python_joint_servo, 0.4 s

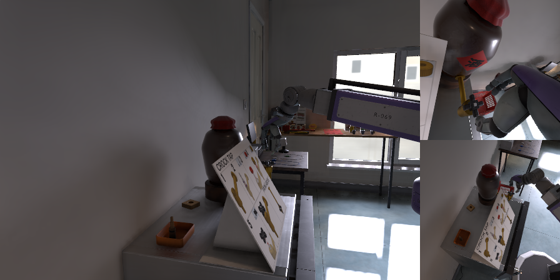R joints 47 99 40 -5 -63 8, 481 -454 1095, 0 0 -100, 59 -81 0, 50, tips 15 15 122, 23 80 123, 6 81 123, -9 31 77, -18 33 68. Torso joints 711. Base. Camera 594 729 1324, 10 -98 -16, -99 -10 -2
arm.servo_j([0.813, 1.734, 0.040, -0.086, -1.092, 0.143])
arm.gripper.move(0.050)
arm.move_thumb(0.015, 0.015, 0.122)
arm.move_index(0.023, 0.080, 0.123)
arm.move_middle(0.006, 0.081, 0.123)
arm.move_ring(-0.009, 0.031, 0.077)
arm.move_little(-0.018, 0.033, 0.068)
torso.move(0.711)
base.move(0.000, 0.000, 0.000)

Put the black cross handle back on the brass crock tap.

arm.servo_j([0.813, 1.899, 0.019, -0.079, -1.259, 0.127])
arm.gripper.move(0.062)
arm.move_thumb(0.015, 0.009, 0.122)
arm.move_index(0.023, 0.087, 0.123)
arm.move_middle(0.006, 0.087, 0.123)
arm.move_ring(-0.009, 0.031, 0.078)
arm.move_little(-0.018, 0.032, 0.071)
